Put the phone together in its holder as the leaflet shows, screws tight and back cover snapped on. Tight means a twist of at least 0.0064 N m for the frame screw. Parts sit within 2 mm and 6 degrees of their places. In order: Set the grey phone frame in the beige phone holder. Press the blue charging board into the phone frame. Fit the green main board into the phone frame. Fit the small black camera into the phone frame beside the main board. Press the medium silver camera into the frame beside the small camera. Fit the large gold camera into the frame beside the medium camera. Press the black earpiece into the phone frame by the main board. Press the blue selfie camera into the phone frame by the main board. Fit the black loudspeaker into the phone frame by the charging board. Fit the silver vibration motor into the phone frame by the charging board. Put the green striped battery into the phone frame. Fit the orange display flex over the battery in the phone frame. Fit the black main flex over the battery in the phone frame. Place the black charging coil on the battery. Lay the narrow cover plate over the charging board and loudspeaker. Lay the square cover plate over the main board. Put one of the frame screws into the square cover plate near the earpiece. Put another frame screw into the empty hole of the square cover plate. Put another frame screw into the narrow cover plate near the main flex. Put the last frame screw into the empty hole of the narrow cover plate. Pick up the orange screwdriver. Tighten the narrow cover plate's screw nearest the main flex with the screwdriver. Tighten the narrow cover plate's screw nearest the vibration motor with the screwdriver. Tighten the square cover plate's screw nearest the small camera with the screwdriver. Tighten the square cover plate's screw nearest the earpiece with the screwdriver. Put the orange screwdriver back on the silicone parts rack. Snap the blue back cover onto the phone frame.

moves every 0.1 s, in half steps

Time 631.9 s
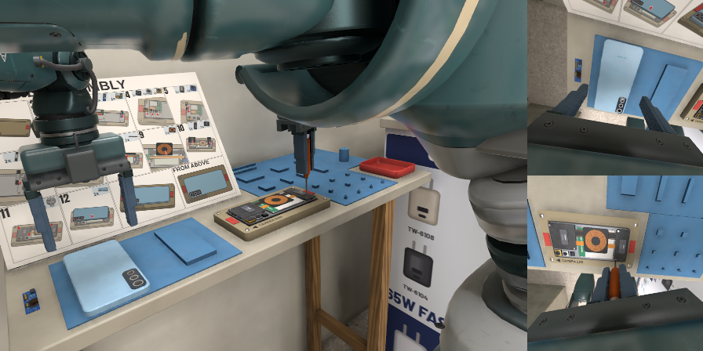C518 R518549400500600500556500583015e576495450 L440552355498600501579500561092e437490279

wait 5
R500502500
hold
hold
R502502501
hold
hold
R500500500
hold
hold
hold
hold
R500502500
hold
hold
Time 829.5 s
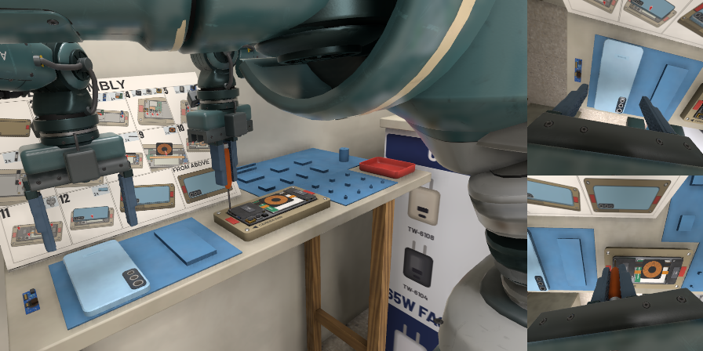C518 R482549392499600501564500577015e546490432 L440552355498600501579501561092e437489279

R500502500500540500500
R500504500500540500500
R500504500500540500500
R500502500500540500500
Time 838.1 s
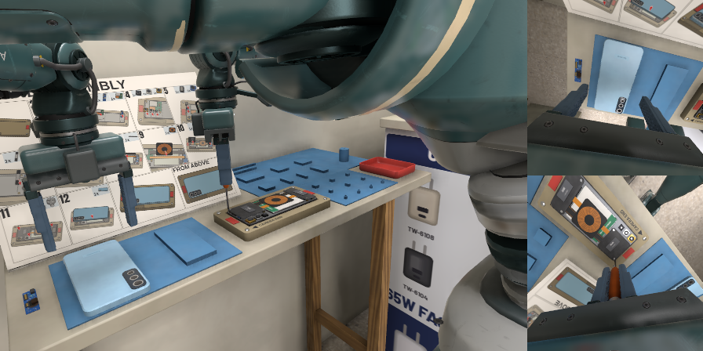C518 R480548394501600500509500400015e546491432 L440552355499600501579500561092e437489279

R502500501500392500500
R500500500500392500500
R500500500500392500500
R500500500500392500500
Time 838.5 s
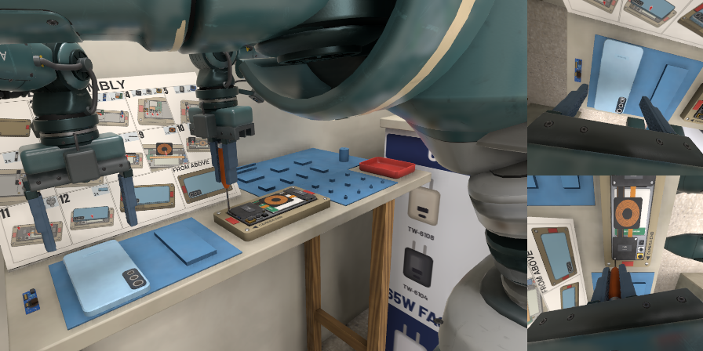C518 R480548393501600501583500444015e546490432 L440552355498600501579500561092e437489279

R501500498500394500500
R501500498500392500500
R500500500500392500500
R500500500500392500500
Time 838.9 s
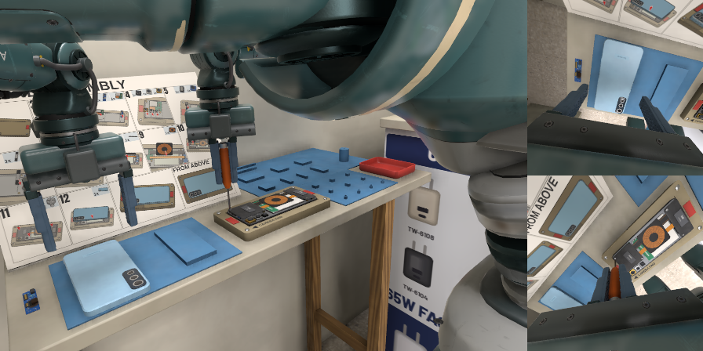C518 R481548392500600501598500520015e546490432 L440552355498600501579500561092e437489279

R499500502498394499500
R499500502498392499500
R500500500500400500500
R500500500502436501500
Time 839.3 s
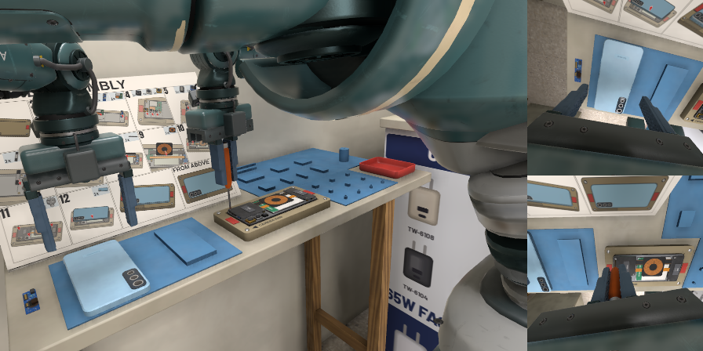C518 R482548392500600500565500576015e546489432 L440552355499600501579500561092e437489279

R499500504500476500500
R498502506
R500502503500500500500
hold
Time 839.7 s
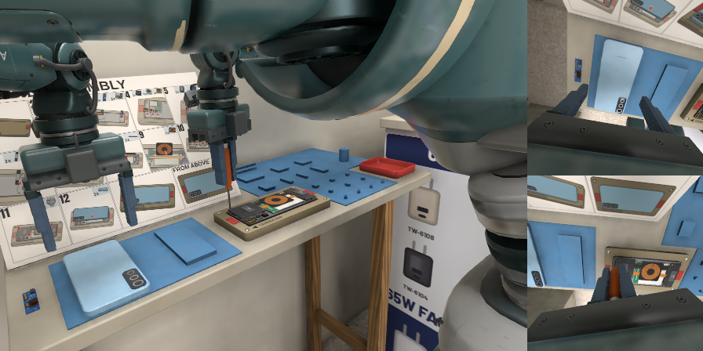C518 R482549392499600501556500583015e546489432 L440552355498600501579500561092e437489279

hold
hold
hold
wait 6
R500502500
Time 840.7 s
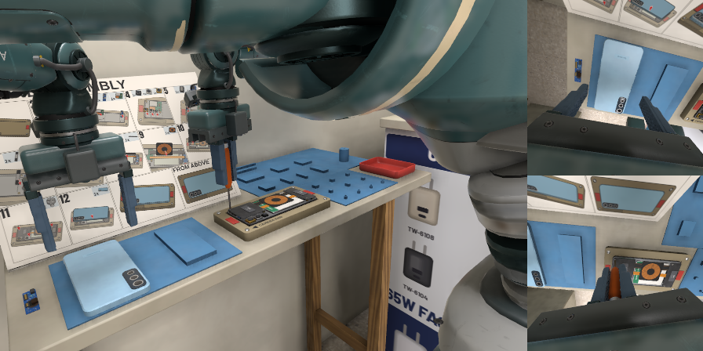C518 R482549392499600501556500583015e546489432 L440552355498600501579500561092e437489279

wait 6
R500502500
hold
hold
hold
hold
hold
R502500501
hold
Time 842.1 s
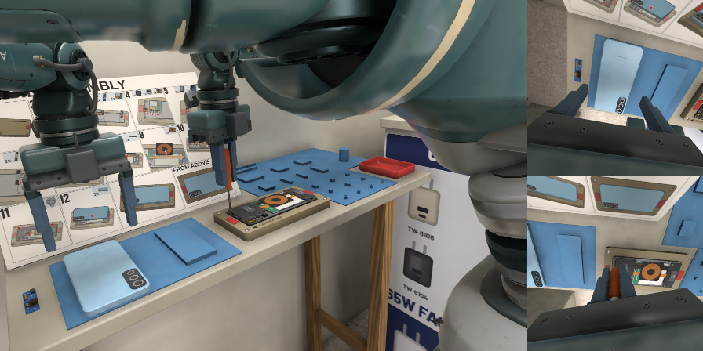C518 R482549392499600501556500583015e546490432 L440552355498600501579500561092e437489279

hold
R499502502
hold
hold
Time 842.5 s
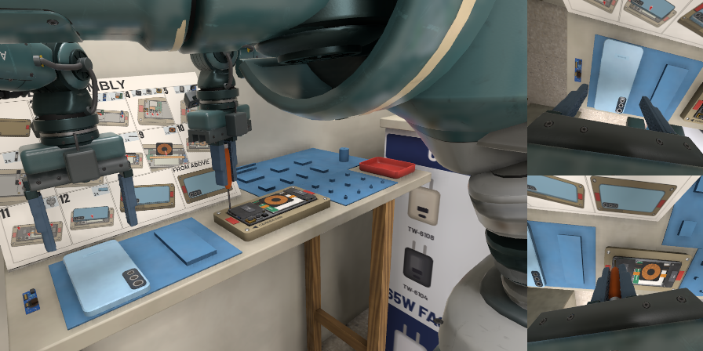C518 R482549392499600500556500583015e546490432 L440552354498600501579500561092e437489279

hold
R499500502
hold
R498500499
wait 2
R501502498
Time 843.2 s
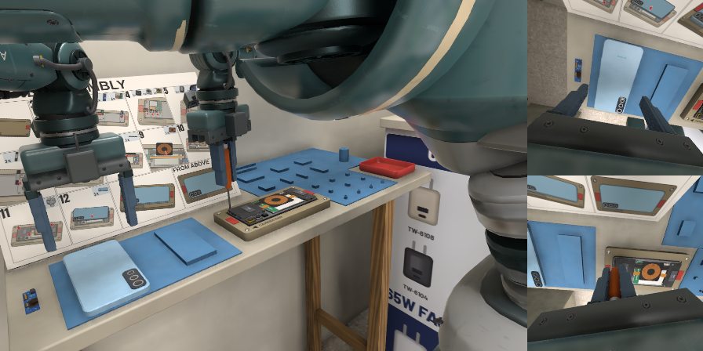C518 R482549392500600501556500583015e546490432 L440552355498600501579500561092e437489279

hold
hold
R502500501
hold
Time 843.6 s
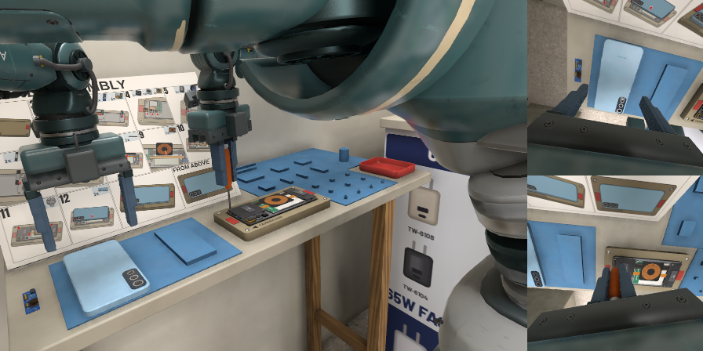C518 R482549392499600501556500583015e546489432 L440552355498600501579500561092e437489279

R500502503
hold
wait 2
R499500502
hold
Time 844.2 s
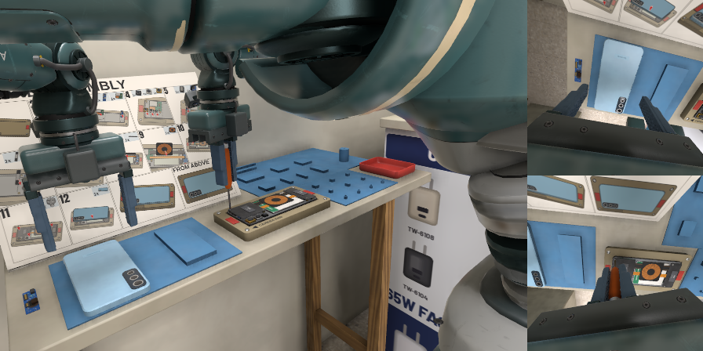C518 R482549392499600500556500583015e546490432 L440552354498600501579500561092e437489279

R499502502
hold
R500500500
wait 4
R500502500
hold
hold
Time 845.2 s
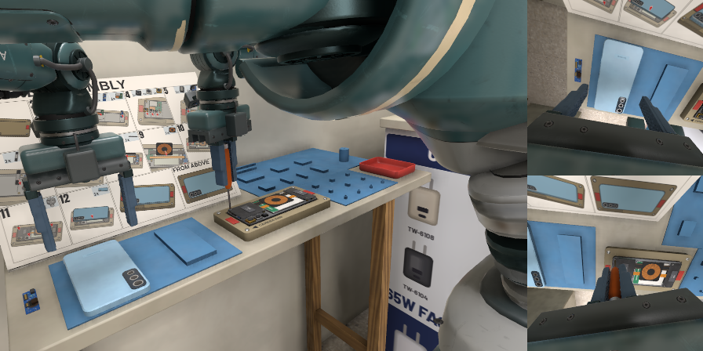C518 R482549392499600500556500583015e546490432 L440552355498600501579500561092e437489279

hold
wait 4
R500504500500508500500
R500504500500524500500
R500502500500534500500
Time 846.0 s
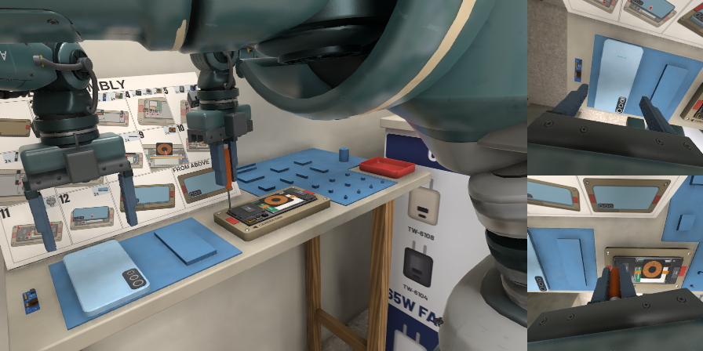C518 R482549392499600501562500578015e546490432 L440552354498600501579501561092e437489279

R500502500500538500500
R500504500500540500500
R500504500500540500500
R500502500500540500500
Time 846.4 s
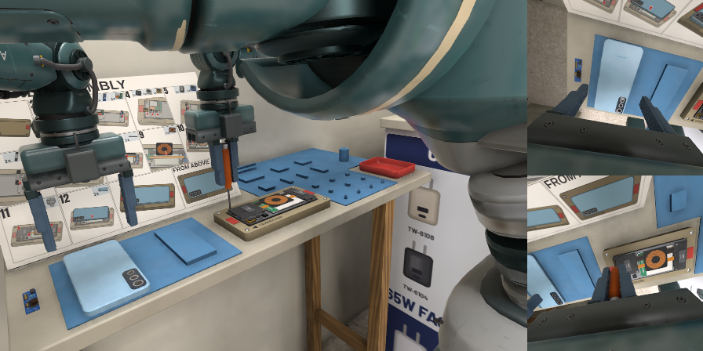C518 R482549392500600501583500555015e546490432 L440552354498600501579501561092e437489279

R500502500500540500500
R500504500500540500500
R500504500500540500500
R500502500500540500500
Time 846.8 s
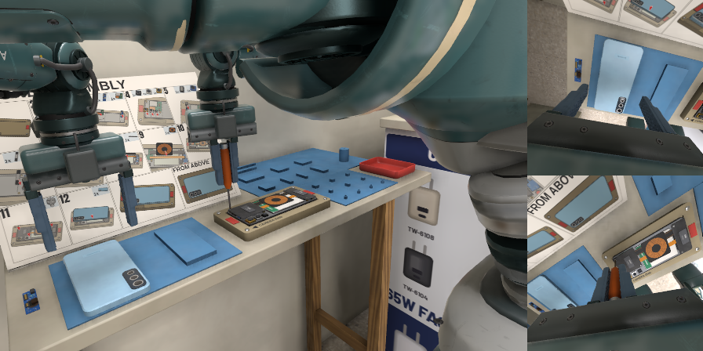C518 R481549392500600501596499529015e546490432 L440552354498600501579501561092e437489279

R500502500500540500500
R500504500500540500500
R500504500500540500500
R502502501499540502500
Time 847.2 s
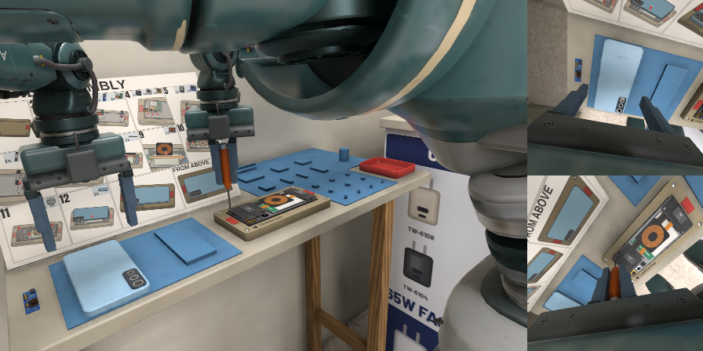C518 R481549393501600501600499500015e546490432 L440552354498600501579501561092e437489279

R502502501499538502500
R500504500500538500500
R500504500501540498500
R502502501500540500500
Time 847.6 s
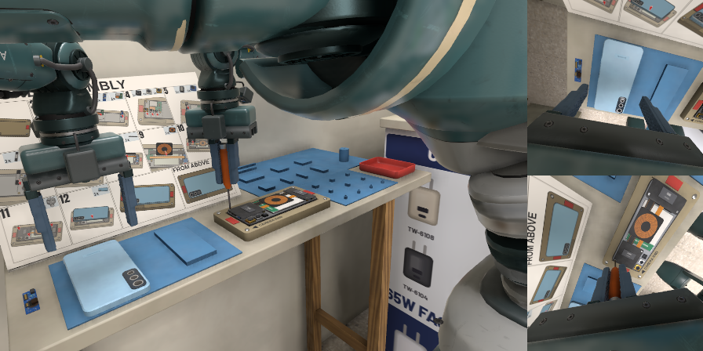C518 R481549393500600501596500473015e546490432 L440552354498600501579500561092e437489279

R500502500500540500500
R500502500500540500500
R500504500501540498500
R500502500500540500500
